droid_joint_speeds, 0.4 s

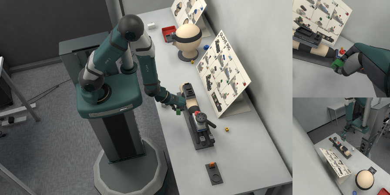R joints -78 35 145 -37 10, 118 377 159, -10 4 -99, 34 94 0, 9, tips 16 28 124, 16 59 126, 7 45 63. Torso joints 758. Base. Camera 990 198 1383, -63 2 -78, 19 97 -13

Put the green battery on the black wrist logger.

[-0.59, -0.26, -0.04, 0.30, -0.01, 1.00, 0.000, 0.000, 0.000, 0.000, 0.000, 0.000, 0.000, 0.000, 0.000, 0.000, 0.000, 0.000, 0.000]
